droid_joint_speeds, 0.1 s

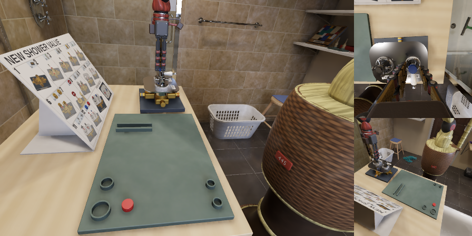R joints 47 34 25 68 1 53 -45, 512 -505 160, 0 1 -100, -3 -100 -1, 34. Torso joints 258. Camera 631 310 372, -23 -83 -51, -97 22 8

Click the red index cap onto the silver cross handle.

[-0.01, -0.13, -0.05, 0.04, 0.00, 0.14, 0.01, 0.74, 0.000]
